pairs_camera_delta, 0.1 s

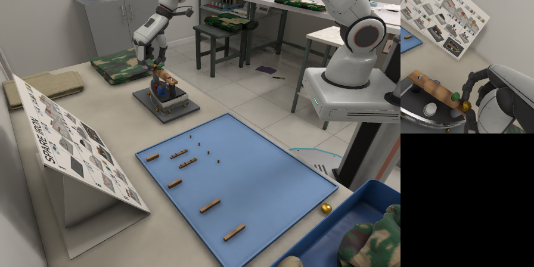R -182 -257 1023, 2 79 61, -81 37 -45, 1, tips 12 50 154, 37 81 157, 9 63 98, -14 59 88, -31 58 79. Base. Camera 551, -2 -79 -61

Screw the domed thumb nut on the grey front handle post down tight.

position x=+1 y=+1 z=+0 grip=-1 thumb thumb_x=+9 thumb_y=+2 thumb_z=-2 index index_x=-7 index_y=-3 index_z=-2 middle middle_x=+0 middle_y=+0 middle_z=+0 ring ring_x=+0 ring_y=+0 ring_z=-1 little little_x=+0 little_y=+0 little_z=+0 | base forward=+0 left=+0 turn_left=+0.0
